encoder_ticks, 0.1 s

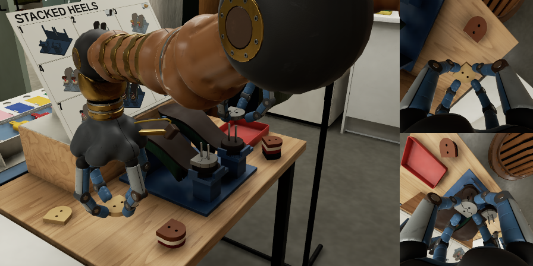R joints 12 -23 -4 114 -1 -81 -93, 409 -272 177, 17 -2 -98, 9 100 0, 47, tips 0 -31 178, 39 0 177, 1 36 180, -33 0 175. L joints -25 4 0 76 0 -80 13, 508 37 81, 0 0 -100, -98 22 0, 46, tips 0 32 178, 32 0 178, 1 -33 179, -30 0 178. Torso joints 801. Camera 59 504 529, 45 -78 -44, -87 -49 -1
2185,1788,1999,3342,2033,1128,989,47,0,-31,178,39,0,177,1,36,180,-33,0,175,1759,2094,2044,2915,2045,1136,2199,46,0,32,178,32,0,178,1,-33,179,-30,0,178,801

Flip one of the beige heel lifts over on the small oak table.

2193,1799,2001,3341,2028,1113,1007,32,0,-22,174,39,0,177,1,25,176,-34,0,175,1757,2084,2048,2939,2045,1120,2300,31,0,23,174,21,0,173,0,-20,174,-17,0,173,801
